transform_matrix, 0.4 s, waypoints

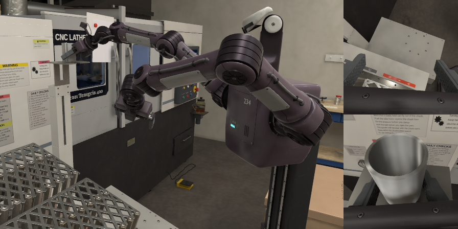R 677 -702 1544, 73 -46 -51, -53 -85 0, 62. L 459 -186 1361, -19 -70 -68, -85 47 -25, 110. Camera 676 844 1656, -32 -92 -25, -95 32 4
right matrix: 0.428 -0.530 0.732 0.677 -0.272 -0.848 -0.455 -0.702 0.862 -0.004 -0.507 1.544; gripper: 0.062
left matrix: -0.494 -0.849 -0.187 0.459 -0.535 0.467 -0.704 -0.186 0.685 -0.248 -0.685 1.361; gripper: 0.110

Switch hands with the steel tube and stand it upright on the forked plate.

right matrix: 0.432 -0.529 0.731 0.677 -0.266 -0.848 -0.458 -0.702 0.862 0.003 -0.507 1.540; gripper: 0.052
left matrix: -0.489 -0.854 -0.177 0.458 -0.540 0.455 -0.708 -0.187 0.685 -0.251 -0.684 1.361
